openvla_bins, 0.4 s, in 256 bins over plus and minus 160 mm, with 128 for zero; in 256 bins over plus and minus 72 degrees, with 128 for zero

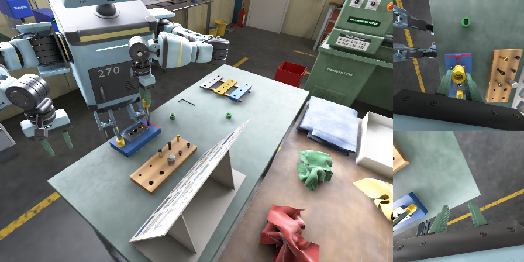R -440 55 674, -4 75 66, -77 40 -50, 43. L -212 -132 870, -4 74 67, 64 54 -56, 28. Base. Camera 660, 4 -74 -67

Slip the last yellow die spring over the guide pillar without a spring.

128 128 128 128 128 128 101 128 133 132 128 128 128 0 128 128 128
